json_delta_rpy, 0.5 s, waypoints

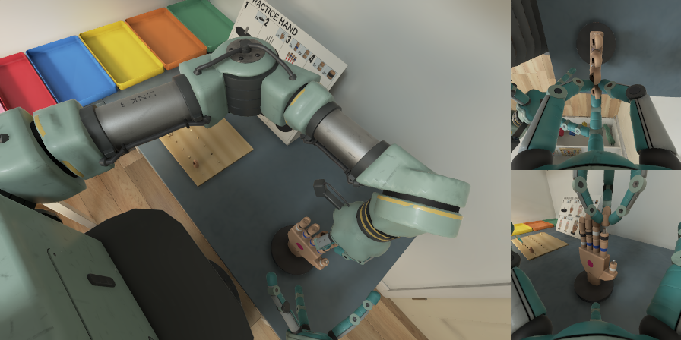R 357 -147 164, 76 64 0, 56 -66 -50, 142, tips 0 -109 127, 96 55 129, -96 55 129. L 421 -117 218, 0 1 -100, 84 54 0, 11, tips 0 13 146, 11 -7 146, -13 -7 147. Base. Camera 199 -54 690, 38 29 -88, 75 -65 11

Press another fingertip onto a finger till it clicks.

{"right": {"position": {"x": 0.0, "y": -0.1, "z": 0.0}, "rotation": {"roll": -0.1, "pitch": 0.0, "yaw": 0.0}, "thumb": {"thumb_x": 0.0, "thumb_y": -0.1, "thumb_z": -0.1}, "index": {"index_x": -0.3, "index_y": -0.2, "index_z": 0.3}, "middle": {"middle_x": 0.3, "middle_y": -0.2, "middle_z": 0.3}}, "left": {"position": {"x": -1.3, "y": 0.6, "z": -2.0}, "rotation": {"roll": 0.0, "pitch": 0.0, "yaw": -0.2}, "grip": 0.00, "thumb": {"thumb_x": -1.0, "thumb_y": -10.0, "thumb_z": -5.0}, "index": {"index_x": -10.4, "index_y": 6.3, "index_z": -6.0}, "middle": {"middle_x": 14.0, "middle_y": 9.0, "middle_z": -9.0}}, "base": {"forward": -0.1, "left": 0.1, "turn_left": 0.0}}
